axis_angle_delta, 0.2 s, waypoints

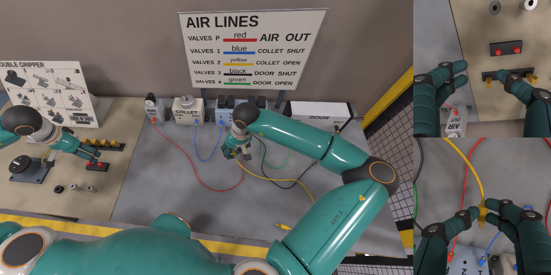R 447 -177 77, 4 9 -99, -43 90 7, 7, tips 0 -12 145, 12 12 146, -12 11 147. L 348 321 164, 10 -1 -99, 16 99 1, 40, tips 0 29 145, 12 -28 147, -12 -28 146. Base. Camera 106 -171 732, 51 14 -85, 13 -99 -8

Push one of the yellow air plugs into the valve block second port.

right position: 1.9 1.2 0.0; rotation: 0.07 -0.03 -1.00 6.5; gripper: 0.0; thumb: 0.0 0.7 -0.3; index: 0.0 -0.6 -0.2; middle: 0.0 -0.6 -0.2
left position: 0.0 0.0 0.1; rotation: -0.38 0.87 -0.33 0.1; gripper: 4.0; thumb: 0.0 0.0 0.0; index: 0.0 -0.1 0.0; middle: 0.0 0.0 0.0
base: 0.0 0.0 0.0
